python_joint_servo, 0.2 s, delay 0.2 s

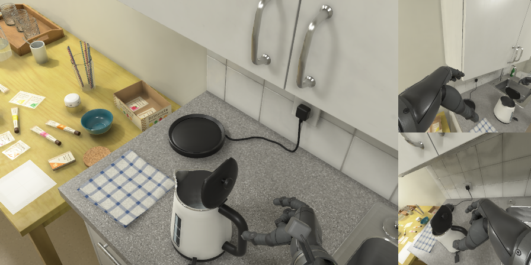R joints 70 64 -14 62 108 -96 19, 475 -460 308, -4 83 -56, 100 5 0, 54, tips 15 0 124, 15 94 125, 6 43 74, -10 40 65, -22 39 59. L joints 108 33 -19 70 84 -99 39, 468 211 562, 8 -73 -68, -92 20 -33, 96, tips 15 12 123, 21 -106 124, 4 -106 125, -13 -107 122, -28 -104 102. Torso joints 292. Camera 92 -672 945, 51 50 -70, 70 -71 0
right.servo_j([1.221, 1.122, -0.249, 1.079, 1.878, -1.683, 0.331])
right.gripper.move(0.054)
right.move_thumb(0.015, 0.000, 0.124)
right.move_index(0.015, 0.094, 0.125)
right.move_middle(0.006, 0.043, 0.074)
right.move_ring(-0.010, 0.040, 0.065)
right.move_little(-0.022, 0.039, 0.059)
left.servo_j([1.893, 0.576, -0.338, 1.215, 1.472, -1.730, 0.674])
left.gripper.move(0.096)
left.move_thumb(0.015, 0.012, 0.123)
left.move_index(0.021, -0.106, 0.124)
left.move_middle(0.004, -0.106, 0.125)
left.move_ring(-0.013, -0.107, 0.122)
left.move_little(-0.028, -0.104, 0.102)
torso.move(0.292)

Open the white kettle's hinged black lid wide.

right.servo_j([1.218, 1.120, -0.248, 1.087, 1.879, -1.679, 0.337])
right.move_middle(0.006, 0.043, 0.073)
right.move_ring(-0.010, 0.040, 0.066)
right.move_little(-0.021, 0.039, 0.059)
